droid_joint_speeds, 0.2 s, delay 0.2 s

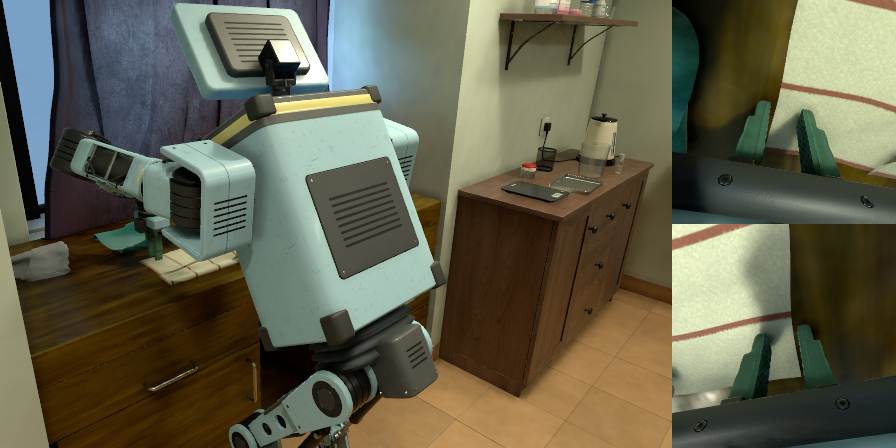R joints 129 16 -124 85 103 -60 -26, 543 -89 774, 0 0 -100, 100 0 0, 26. L joints 127 17 -122 82 102 -62 -30, 557 99 774, 0 0 -100, -100 0 0, 26. Torso joints 365. Base. Camera -731 745 1399, 63 -69 -36, -73 -69 4

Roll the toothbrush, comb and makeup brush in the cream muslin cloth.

[0.00, 0.00, 0.00, 0.00, 0.00, 0.00, 0.00, 0.76, 0.00, 0.00, 0.00, 0.01, 0.00, 0.00, 0.00, 0.76, 0.000, 0.000, 0.000, 0.00]
